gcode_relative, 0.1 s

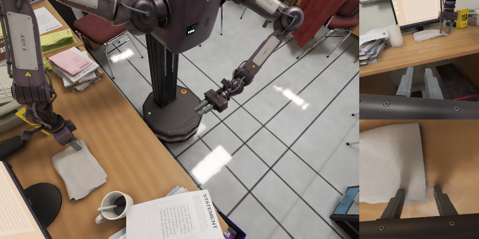R 133 -647 20, 21 0 -98, -98 0 -21, 51. L 359 -158 80, -9 -99 -14, -96 12 -26, 19. Camera 577 -499 712, -33 34 -88, 64 77 6

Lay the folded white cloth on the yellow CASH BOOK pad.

T1 G91 G1 X1.9 Y0.1 Z0.9 A0.0 B0.0 C0.0 S10.5
